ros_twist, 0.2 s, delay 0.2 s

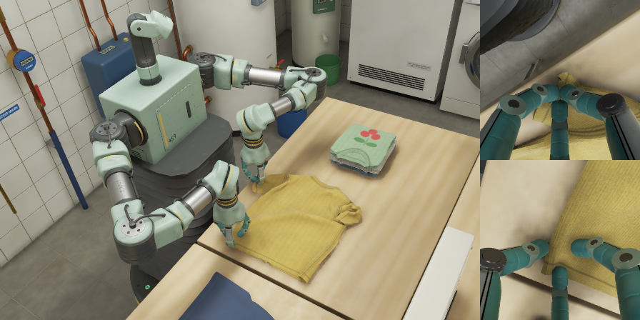R 392 -157 816, 0 0 -100, 100 -1 0, 27, tips 0 -22 147, 19 11 146, -19 11 146. L 325 82 821, 0 0 -100, 8 100 0, 3, tips 0 9 147, 7 -5 148, -9 -6 147. Base. Camera 1004 -841 1900, -47 59 -65, 82 56 -9

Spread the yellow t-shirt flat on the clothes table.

right_twist: {linear: {x: 0.000, y: 0.000, z: 0.000}, angular: {x: 0.00, y: 0.00, z: 0.00}}
right_gripper: {position: 0.019}
right_thumb: {thumb_x: 0.000, thumb_y: 0.018, thumb_z: 0.000}
right_index: {index_x: -0.010, index_y: -0.005, index_z: 0.001}
right_middle: {middle_x: 0.012, middle_y: -0.005, middle_z: 0.000}
left_twist: {linear: {x: 0.000, y: 0.000, z: 0.000}, angular: {x: 0.00, y: 0.00, z: 0.00}}
left_gripper: {position: 0.000}
left_thumb: {thumb_x: 0.000, thumb_y: 0.000, thumb_z: 0.000}
left_index: {index_x: 0.000, index_y: 0.000, index_z: 0.000}
left_middle: {middle_x: 0.000, middle_y: 0.000, middle_z: 0.000}
cmd_vel: {linear: {x: 0.000, y: 0.000}, angular: {z: 0.00}}
